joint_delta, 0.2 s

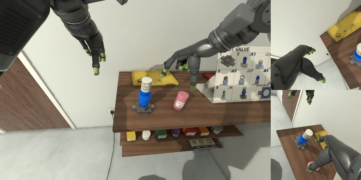R joints 125 55 -64 109 98 -92 28, 482 -201 1031, 0 0 -100, 86 50 0, 96, tips 15 -12 123, 24 105 124, 6 106 125, -10 40 66, -22 39 60. L joints 121 19 -56 89 67 -115 59, 553 69 1065, 0 0 -100, -100 0 0, 96, tips 15 12 123, 21 -106 124, 4 -106 125, -13 -107 122, -28 -104 102. Torso joints 117. Base. Head -8 22. Camera 229 -13 1195, 78 -12 -62, -13 -99 4

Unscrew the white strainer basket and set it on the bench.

R515496507494506489501500t500500500i500500500m500500500r500500500l500500500 L517497504493505493498500 T493 B500500500
